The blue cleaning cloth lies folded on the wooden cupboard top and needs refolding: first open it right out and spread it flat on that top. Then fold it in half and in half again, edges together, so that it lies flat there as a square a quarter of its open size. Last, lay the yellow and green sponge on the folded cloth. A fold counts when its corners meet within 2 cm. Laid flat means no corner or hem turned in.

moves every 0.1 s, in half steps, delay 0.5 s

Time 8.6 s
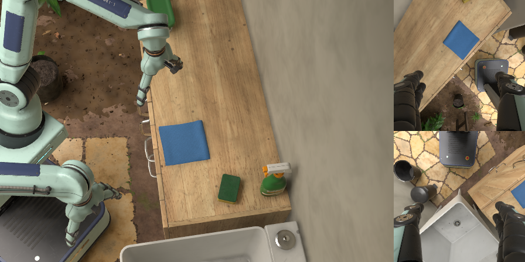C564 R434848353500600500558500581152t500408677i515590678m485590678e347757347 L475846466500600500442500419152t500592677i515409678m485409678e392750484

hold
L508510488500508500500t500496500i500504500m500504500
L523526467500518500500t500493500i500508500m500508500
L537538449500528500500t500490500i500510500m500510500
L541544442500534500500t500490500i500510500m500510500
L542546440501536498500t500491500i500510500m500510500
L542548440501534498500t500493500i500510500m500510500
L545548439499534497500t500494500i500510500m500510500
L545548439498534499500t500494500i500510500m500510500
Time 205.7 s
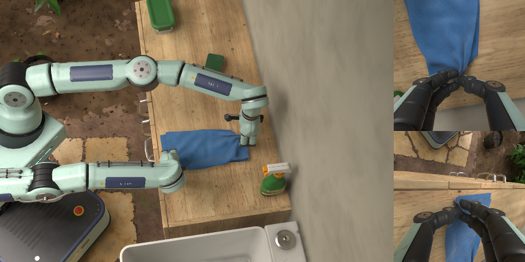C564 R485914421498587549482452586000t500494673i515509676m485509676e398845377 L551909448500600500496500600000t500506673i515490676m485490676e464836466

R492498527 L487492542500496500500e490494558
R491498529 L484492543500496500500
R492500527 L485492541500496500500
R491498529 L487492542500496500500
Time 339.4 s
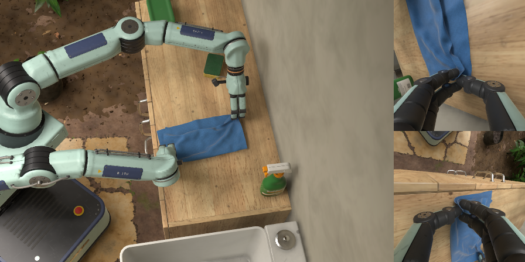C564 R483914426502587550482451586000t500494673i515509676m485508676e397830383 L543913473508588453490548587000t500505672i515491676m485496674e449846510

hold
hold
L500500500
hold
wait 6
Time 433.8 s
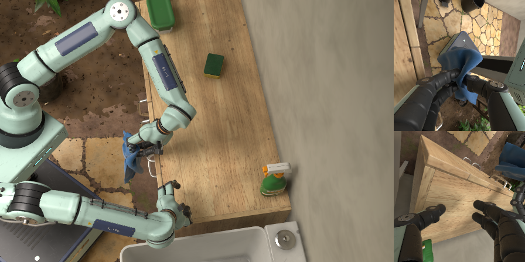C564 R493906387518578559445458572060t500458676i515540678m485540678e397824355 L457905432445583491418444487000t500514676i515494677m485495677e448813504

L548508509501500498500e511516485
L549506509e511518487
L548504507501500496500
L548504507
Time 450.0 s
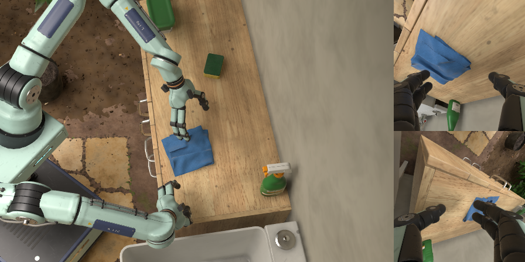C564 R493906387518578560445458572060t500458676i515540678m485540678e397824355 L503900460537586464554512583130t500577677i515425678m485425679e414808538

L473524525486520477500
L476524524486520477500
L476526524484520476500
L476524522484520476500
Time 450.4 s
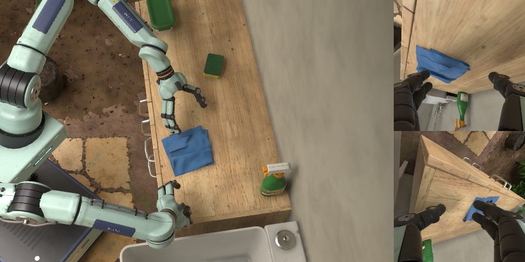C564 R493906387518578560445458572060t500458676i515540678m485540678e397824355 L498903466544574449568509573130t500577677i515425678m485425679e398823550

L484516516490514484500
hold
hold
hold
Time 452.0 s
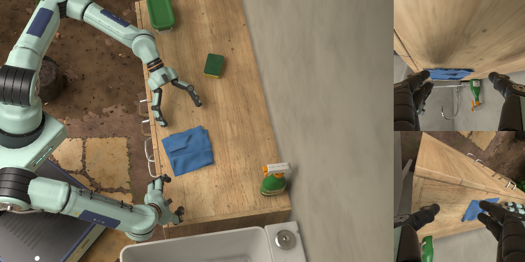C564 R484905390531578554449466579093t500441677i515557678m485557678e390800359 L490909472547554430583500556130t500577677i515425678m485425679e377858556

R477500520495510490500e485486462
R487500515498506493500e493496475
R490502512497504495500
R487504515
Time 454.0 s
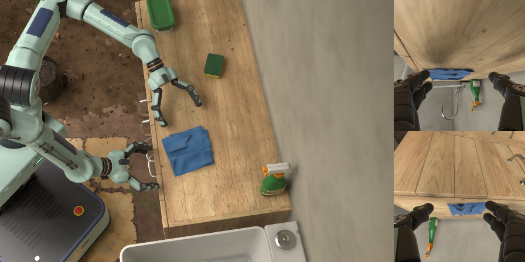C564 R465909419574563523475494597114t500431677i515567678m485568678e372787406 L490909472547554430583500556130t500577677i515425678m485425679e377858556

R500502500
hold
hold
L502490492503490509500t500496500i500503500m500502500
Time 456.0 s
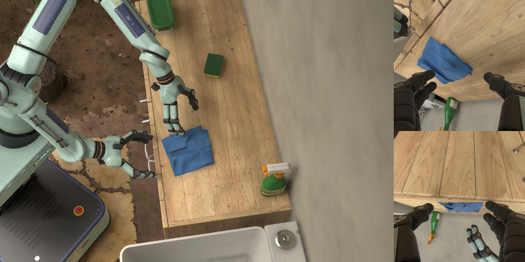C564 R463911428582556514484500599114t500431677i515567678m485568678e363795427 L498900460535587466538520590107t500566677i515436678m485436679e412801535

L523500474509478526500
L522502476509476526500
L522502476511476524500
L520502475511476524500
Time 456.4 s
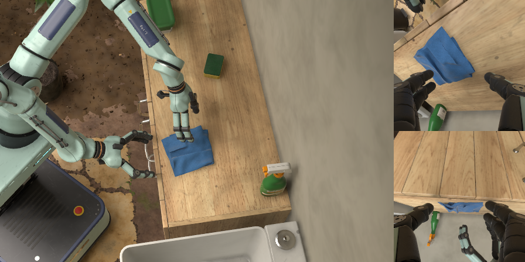C564 R463911428582556514484500599114t500431677i515567678m485568678e363795427 L502901455522595477517519597112t500568677i515433678m485433678e425799524

L520504475509476526500
L519508479509476526500
L516514482509480524500
L511526485506488514500
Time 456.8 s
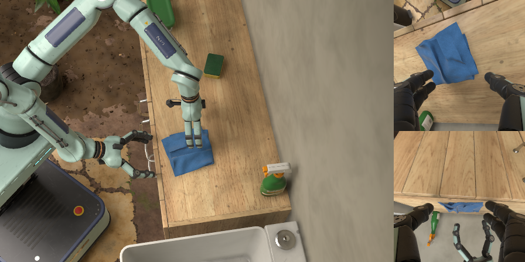C564 R463911428582556514484500599114t500431677i515567678m485568678e363795427 L507901450507599486497514599112t500568677i515433678m485433678e437801512

L507536490e519534487
L504526495
L501510498501500498500
hold
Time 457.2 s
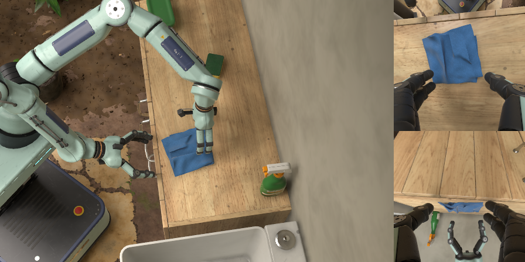C564 R463911428582556514484500599114t500431677i515567678m485568678e363795427 L510903446490599492478506597112t500568677i515433678m485433678e447807500

hold
hold
L503510503500502500500t500502500i500498500m500498500
L503518505500506500500
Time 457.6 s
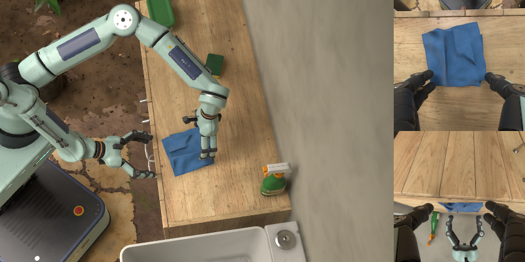C564 R463911428582556514484500599114t500431677i515567678m485568678e363795427 L511908444488599493476504597112t500568677i515433678m485433678e450811498

L503524505t500502500m500498500
L503524503500504500500
L502524501
L500522500
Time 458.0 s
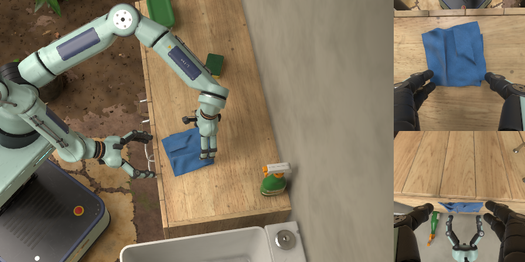C564 R463911428582556514484500599114t500431677i515567678m485568678e363795427 L511908445489599493477504597113t500569677i515433678m485433678e450811498

L500514500
hold
hold
hold
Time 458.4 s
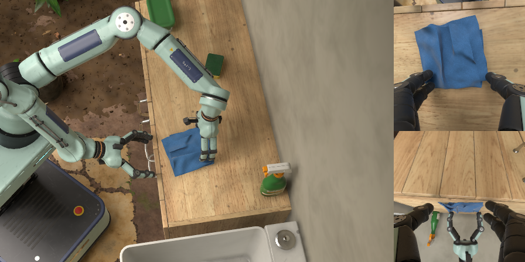C564 R463911428582556514484500599114t500431677i515567678m485568678e363795427 L512914445488599494480504598116t500570677i515432678m485431678e451815498

L500502500498502499500
L502502501498504499500
L504502501500508500500
L506504502500508500500
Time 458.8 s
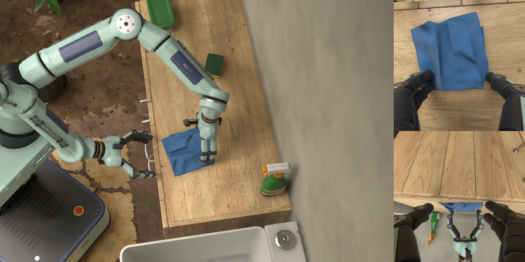C564 R463911428582556514484500599114t500431677i515567678m485568678e363795427 L512915445488599494480504598116t500570677i515431678m485431678e452815497

L506502502498510499500
L506502502498510499500
L506502502500510500500
L506502502500510500500
L506502502498508499500
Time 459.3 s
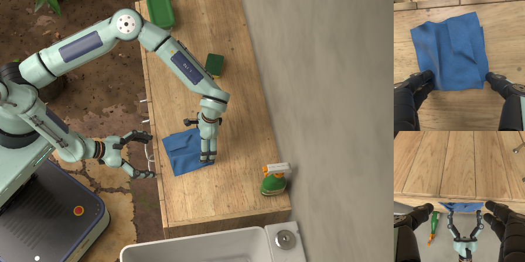C564 R463911428582556514484500599114t500431677i515567678m485568678e363795427 L512915445488599495484503599116t500570677i515431678m485431678e452816496

L505502504498508499500
hold
R500500500
hold
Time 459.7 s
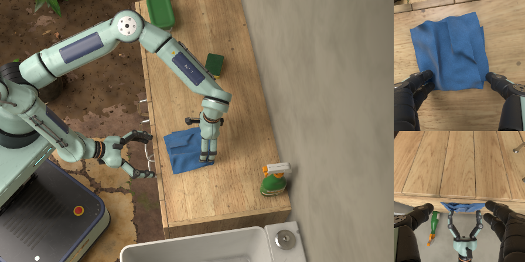C564 R463911428582556514484500599114t500431677i515567678m485568678e363795427 L514915446488599496490503599117t500571677i515431678m485431678e453816495

hold
R507492513495498503500t500507500i500497500m500497500
R513484525489494507500t500510500i500494500m500493500
R517478533487492508500t500512500i500491500m500490500
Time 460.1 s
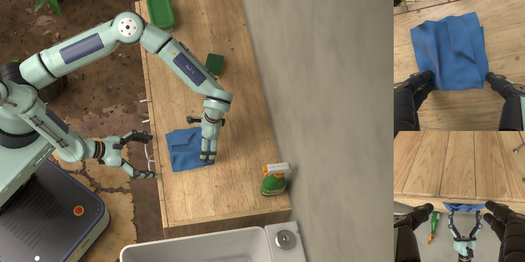C564 R463911428582556514484500599114t500431677i515567678m485568678e363795427 L514915446487599496494504600117t500571677i515431678m485431678e453816495

R519478531487494508500t500508500i500489500m500489500
R519480531486494510500i500489500m500489500 Lt500501500
R521480534486492510500t500503500i500489500m500489500
R524482531487492508500t500505500i500489500m500489500
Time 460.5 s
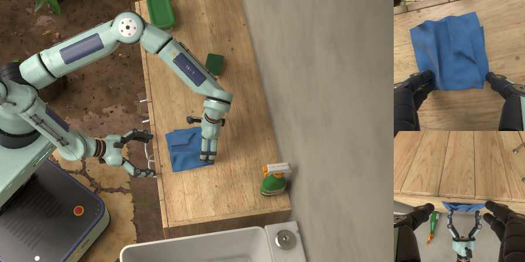C564 R464909431580558513482503598106t500436677i515565678m485565678e361794428 L514915446487599496494503600117t500571677i515431678m485431678e453816495

R525486529487494508500t500507500i500489500m500489500
R526488529486494510500t500508500i500488500m500489500
R530490531486492510500t500509500i500488500m500488500
R531492527487492508500t500510500i500489500m500489500
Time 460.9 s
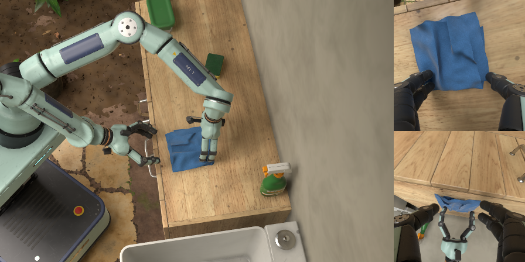C564 R468905437576565511476511596085t500444677i515552678m485551678e359792428 L514915446487599496494503600117t500571677i515431678m485431678e453816495

R531496527487492508500t500511500i500495500m500495500
R533496527487494508500t500511500i500496500m500496500
R534496525487494508500t500503499i500496499m500496499
R534494525487492508500t500510497i500489497m500489497
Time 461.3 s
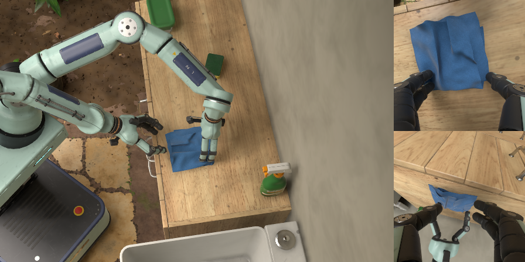C564 R474903443570570508470519594062t500453677i515538678m485538678e360794428 L514915446488599496494504600117t500571676i515431678m485431678e453816495

R532496525487492508500t500502500i500500499m500499500
R534498525486492510500t500505500i500498500m500498500 Lt500500501
R532502525486494510500t500498502i500505502m500505502
R528512524489494507500t500499501
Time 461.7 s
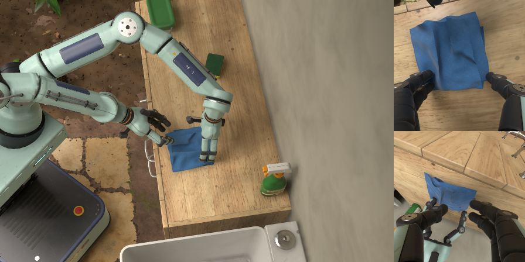C564 R481902449566575504464526590043t500465676i515531678m485531678e365798427 L514915446488599496494504600117t500571676i515431678m485431678e453816495

R523522520492494506500
R515530511
R507530504m500501500 Lt500500499
R501520503
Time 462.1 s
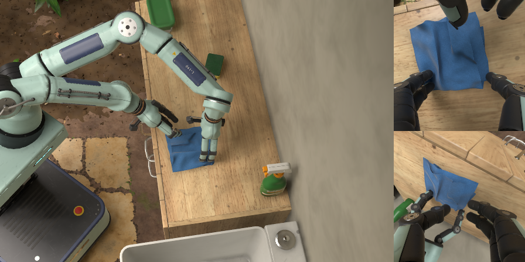C564 R488902454560580500457532584035t500470676i515528677m485527678e372807425 L514915446488599496494503600117t500571677i515431678m485431678e453816495

hold
hold
hold
R501506498
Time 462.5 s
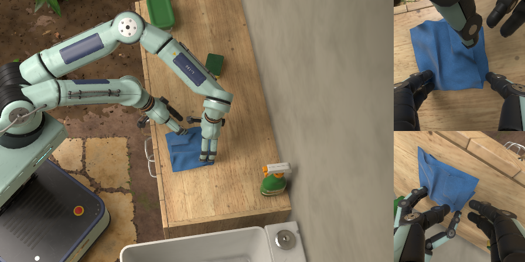C564 R491908457557582498454534582039t500468677i515530678m485530678e376817424 L514915446487599496494503600117t500571677i515431678m485431678e453816495

R501510496
R501514496
R501512498 Lt500500501
R500510500
R500506500
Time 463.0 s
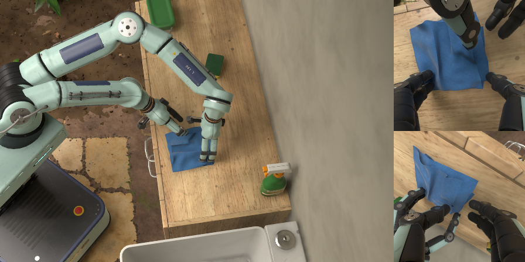C564 R491908457558582498454534582039t500468677i515530678m485531678e376817424 L514915446487599496494504600117t500571676i515431678m485431678e453816495

R501504498
R501504498
hold
Ri500501500
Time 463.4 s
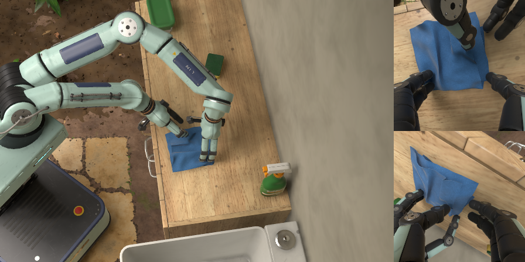C564 R491911456558582498454534582039t500468677i515530678m485531678e377819424 L514915446487599496494504600117t500571676i515431678m485431678e453816495

hold
Ri500501500
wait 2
R500498500i500502500
R500494500
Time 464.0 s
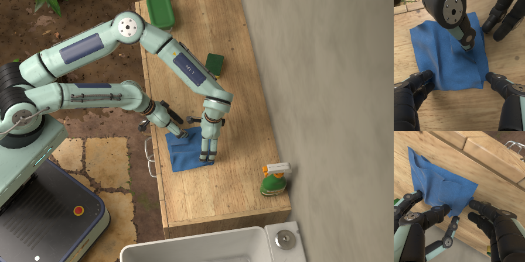C564 R491912456558582498454534582039t500468677i515530678m485531678e377819424 L514915446487599496494503600117t500571677i515431678m485431678e453816495

R501494496
R502496494 Lt500500499
R501500496i500499500
R501502498
R500504500
R500506500
Lt500499501
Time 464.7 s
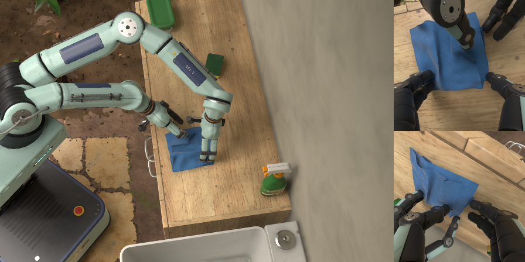C564 R491911456557582498454534582040t500468677i515531678m485531678e377818424 L514915446487599496494503600117t500571677i515431678m485431678e453816495

hold
hold
Ri500501501
R496502499i500502501
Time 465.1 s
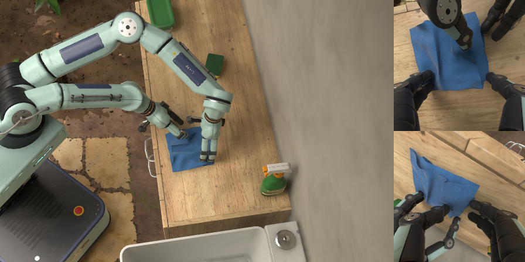C564 R491912456558582498454534582039t500468677i515530678m485531678e377819424 L514915446487599496494504600117t500571676i515431678m485431678e453816495

R494502500
R492502500
R488502498i500503501
R485502500 Lt500500501
R487502500i500504501
R488502498
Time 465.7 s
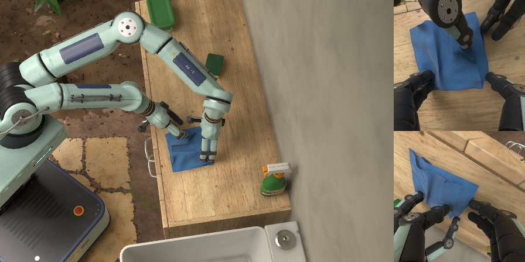C564 R491912456558582498454534582039t500468677i515529678m485531678e376818424 L514915446487599496494503600116t500570677i515431678m485431678e453816495

R489502496
R489502496i500505501
R489502496 Lt500500499
R488504498i500505501
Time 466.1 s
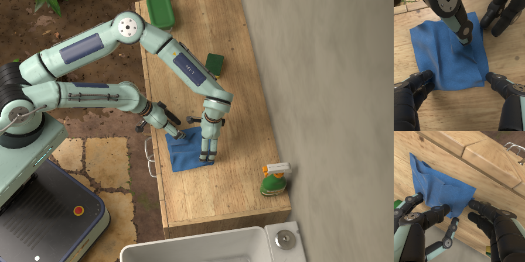C564 R488912456558582498454534582039t500468677i515529678m485531678e375816425 L514915446487599496494503600117t500571677i515431678m485431678e453816495

R492504500i500505501
hold
hold
Ri500506501
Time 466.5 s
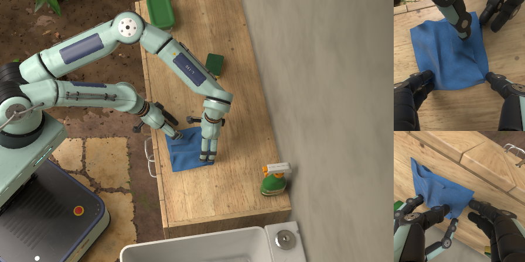C564 R486912455558582498454534582039t500468677i515530678m485531678e373813426 L514915446487599496494503600117t500571677i515431678m485431678e453816495

hold
Lt500499501
hold
Ri500506502
hold
R496492501t500497500i500510502m500503500
R490472499t500493500i500515501m500506500
R481460494503502497500t500490500i500518500m500509500
R468466482511506493500t500489500i500509499m500511500
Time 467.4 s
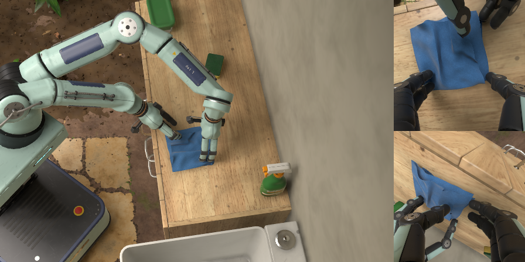C564 R485912455558582498454534582039t500468677i515530678m485531678e373812426 L514915446487599496494503600117t500570677i515431678m485431678e453816495

R457480472516508488500t500489500i500505499m500511500
R448490465517510486500t500489500i500505499m500512499
R441496460519510487500t500489500i500507500m500512500
R438498457519510487500t500489500i500510500m500512500
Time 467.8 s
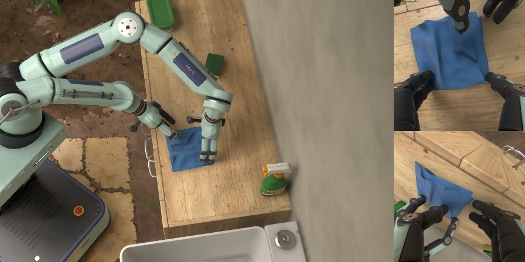C564 R483907454558581499455534583055t500462677i515543679m485536679e370807426 L514915446487599496494503600116t500570677i515431678m485431678e453816495

R439500455519510485500t500490500i500509500m500510500 L501500498
R441506454519510485500e464478516 L501482498e496496505
R444512453519510485500e478486510 L498462499t500498500i500501500m500502500e491482508
R449520448519510485500 L489454494500498494500t500495500i500504500m500505500e483464514
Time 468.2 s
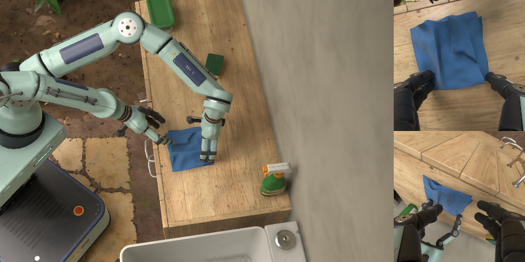C564 R472904448566575505463526589080t500448677i515551678m485550678e360795429 L514915446487599496494503600116t500570677i515431678m485431678e453816495

R453528450519510485500i500501500 L476458488502494488500m500505500e475454519
R457534449519510485500 L467470483505490478500i500505500m500506500e467448525
R461534450517510486500 L461482477507486473500t500498500i500505500
R466530456514508488500 L453492475505484470500
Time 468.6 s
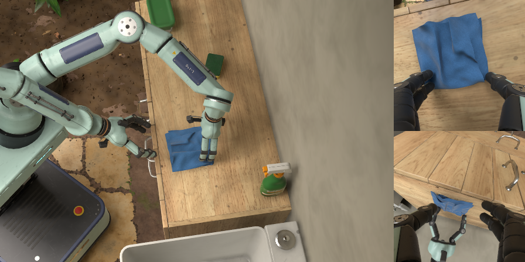C564 R460905438574567510472516595098t500439677i515559678m485560678e353789432 L514911446488599496494504600116t500570677i515432678m485431678e452814496

R473524466514506490500 L450494474505484470500t500498500i500502500
R485514481 L450496474505484470500t500496500i500504500m500505500e475460507
L452498474505484470500t500501500i500501500m500501500e483470501
L450502478503488476500t500501500
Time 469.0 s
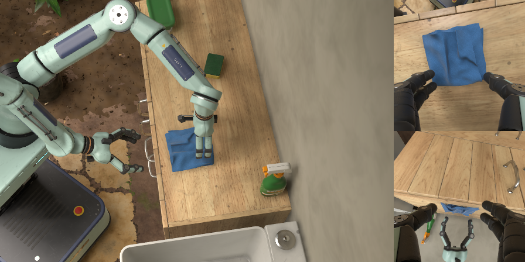C564 R451911427581557513481505598099t500438677i515560678m485560678e355793433 L509905443502600499488502599105t500565677i515437678m485438678e446804500

L448506479501492484500t500500499i500498500m500498500
L452510485500494492500t500499500
L459514489t500499500i500499500
L475510494
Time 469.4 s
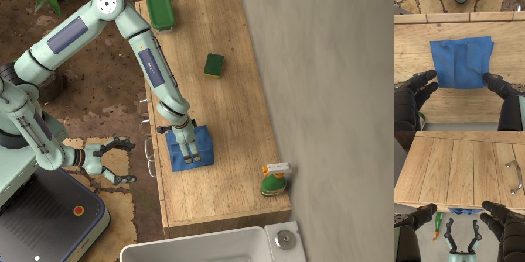C564 R447914423584553514484500599099t500438677i515560678m485560678e358796433 L499904438524597504477502597099t500563677i515440678m485441678e441795501

R498500499 L490504499
L499500502500500500500
L500500500
hold
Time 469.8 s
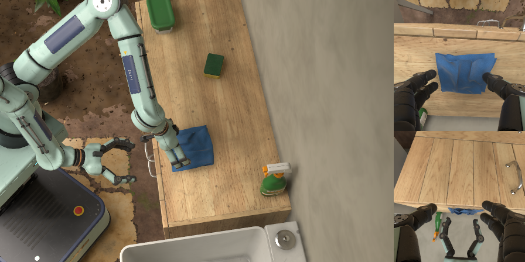C564 R447914423584553514483500599099t500438677i515560678m485560678e358796433 L489906434532595506473503596101t500563677i515439678m485439678e440791499

L501504498t500496500i500503500m500503500
R500500500 L501516498502502501500t500495500m500504500
L501524498t500499500i500501500m500501500
L501528496501502498500t500499500i500502500m500502500
